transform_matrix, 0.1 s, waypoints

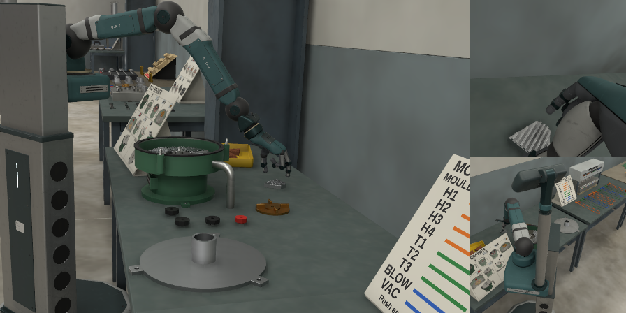R 372 -621 51, 28 2 -96, 6 -100 0, 44, tips 15 7 125, 15 87 126, 6 43 75. Base. Camera -1051 -1525 482, 78 59 -23, 61 -79 4
matrix: 0.957 0.063 0.283 0.372 0.059 -0.998 0.021 -0.621 0.284 -0.004 -0.959 0.051; gripper: 0.044; thumb: 0.015 0.007 0.125; index: 0.015 0.087 0.126; middle: 0.006 0.043 0.075
base: 0.000 0.000 0.000

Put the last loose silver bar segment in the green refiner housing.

matrix: 0.956 0.055 0.288 0.369 0.052 -0.998 0.017 -0.626 0.289 -0.001 -0.957 0.051; gripper: 0.043; thumb: 0.015 0.006 0.125
